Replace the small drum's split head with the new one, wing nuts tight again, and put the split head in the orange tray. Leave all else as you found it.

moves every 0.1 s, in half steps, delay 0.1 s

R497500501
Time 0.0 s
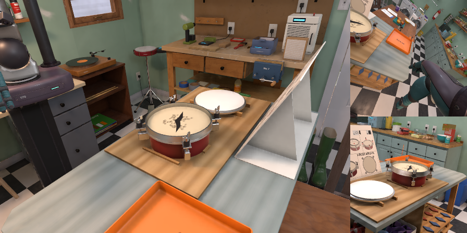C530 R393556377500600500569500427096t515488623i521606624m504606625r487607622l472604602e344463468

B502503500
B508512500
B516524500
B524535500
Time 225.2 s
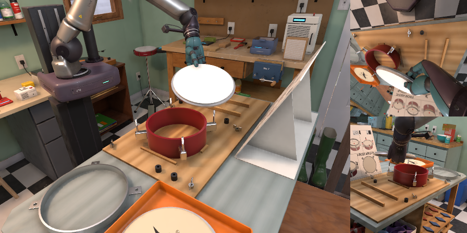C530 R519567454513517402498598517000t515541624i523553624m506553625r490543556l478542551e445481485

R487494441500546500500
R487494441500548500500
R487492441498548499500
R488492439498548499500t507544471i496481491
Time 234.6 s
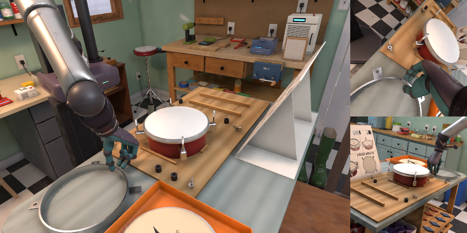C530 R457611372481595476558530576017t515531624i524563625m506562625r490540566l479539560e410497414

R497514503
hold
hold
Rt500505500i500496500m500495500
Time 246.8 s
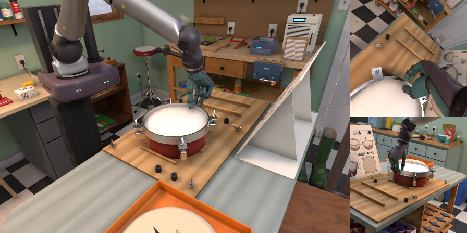C530 R516594430482594472558533574019t515530624i524564626m506564625r490541561l478540556e438490439

R494440493r500500502
R491428485501502498500t500499500i500501500m500501500r500500502l501500501
R483440474501514496500r500500502l501500501
R479458461503526493500t500499500r500500502
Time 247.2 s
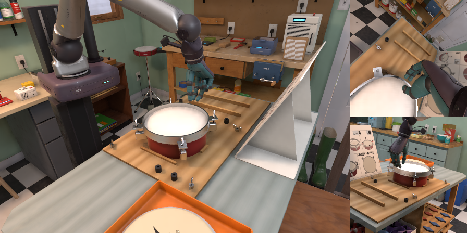C530 R515585429482594472559533574020t515529624i524564626m506564626r490540564l478540558e436487441

R471480449504538491500i500501500r500500502l500499501
R466490439504544489500t500499500i500501500m500501500
R462496433504546489500
R461498430503546488500t500498500i500501500m500502500
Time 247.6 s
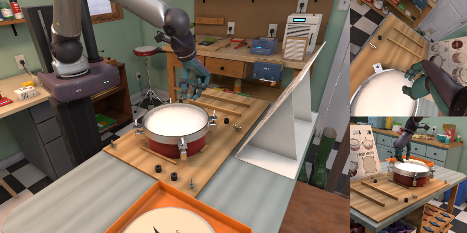C530 R511581421482596478574528561022t515529624i524565626m506565626r490540566l478539559e430483440

R460500428503546488500
R460502428503548488500i500502500
R461500426503548486500t500499500
R461500426503548486500t500499500m500501500
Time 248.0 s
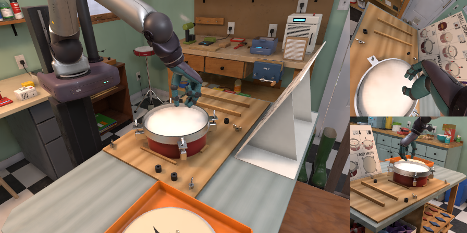C530 R505581409483597485590522539025t515527624i524567626m506567626r490540566l478539559e423481439

R460500428503548486500
R460500428503548488500t500498500i500501499m500502499
R460500428503548488500
R460500428503548488500i500502500m500501500
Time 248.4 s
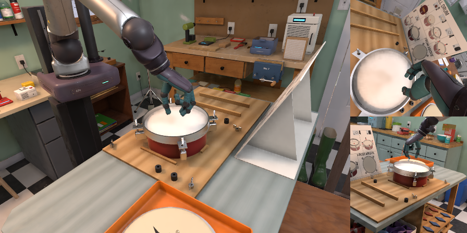C530 R499582397487599491598514512027t515526624i524568625m506568625r490540566l478539559e418480437

R457502429503546488500
R457502431503546486500t500499500i500502500m500501500
R458504433503546486500i500501500m500501500
R459506436503548488500t500498500i500501500m500502500
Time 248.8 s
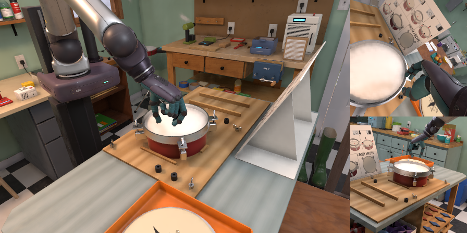C530 R493582385492600496599507486030t515525624i524570625m506569625r490540566l478539559e414479436

R464512440503548488500
R468522446503546488500
R473546455503532493500
R476570464501518496500
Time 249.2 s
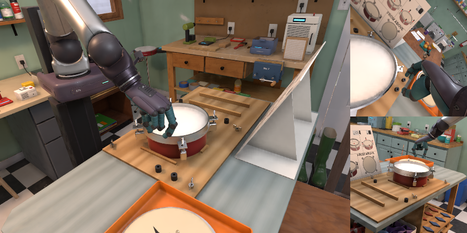C530 R488585375499600500592501460033t515523624i524570625m506571625r490540566l478539559e412480435

R482586475501508498500
R490586487
R497572497
R500552500
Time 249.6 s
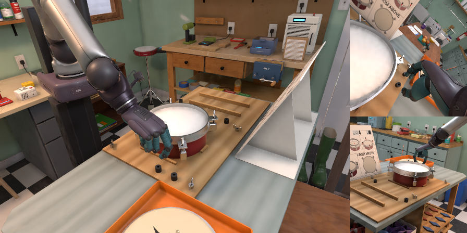C530 R485598371500600501589500455033t515523624i524570625m506571625r490540566l478539559e412486426

hold
R499512502
hold
hold
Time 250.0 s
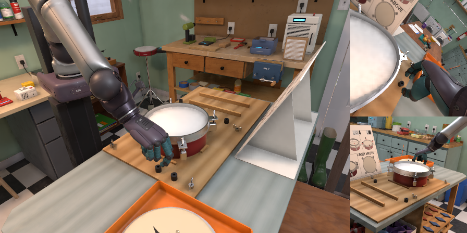C530 R486604371500600500589500455033t515523624i524570625m506571625r490540566l478539559e412490422

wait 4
R501498503
hold
hold
hold
